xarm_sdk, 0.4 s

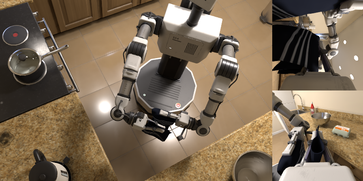R 719 -7 1143, 1 100 -8, 100 -1 0, 2. L 620 -20 1087, 0 -100 9, -3 9 100, 2. Camera 1111 -108 2317, -42 -6 -91, -29 95 8
right.set_servo_cartesian([718.9, -7.4, 1143.0, 177.6, -85.3, 92.1])
right.set_gripper_position(19)
left.set_servo_cartesian([619.9, -20.4, 1086.6, 84.9, -1.5, 0.1])
left.set_gripper_position(17)

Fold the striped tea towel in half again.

right.set_servo_cartesian([715.0, -7.1, 1133.0, 176.9, -85.1, 92.9])
right.set_gripper_position(0)
left.set_servo_cartesian([620.0, -20.4, 1088.5, 85.1, -0.2, 0.0])
left.set_gripper_position(13)
